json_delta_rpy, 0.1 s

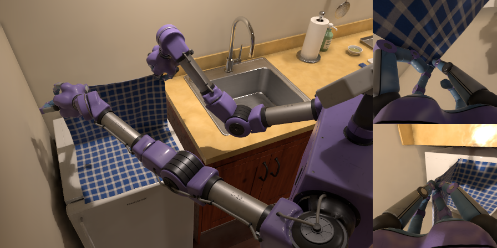R 753 -293 1163, 40 -29 -87, -2 95 -32, 0, tips 0 -12 184, 10 5 180, -4 6 182, -12 -7 181. L 1025 19 1170, 90 -24 -36, -35 9 -93, 0, tips 0 4 180, 34 0 132, 0 -15 181, -34 0 132. Camera 152 626 1935, 33 -64 -70, -89 -46 0

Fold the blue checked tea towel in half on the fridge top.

{"right": {"position": {"x": -1.8, "y": 1.2, "z": -11.0}, "rotation": {"roll": 1.1, "pitch": 0.7, "yaw": -0.1}}, "left": {"position": {"x": -1.5, "y": 1.6, "z": -11.1}, "rotation": {"roll": 0.2, "pitch": 0.8, "yaw": 0.0}}}
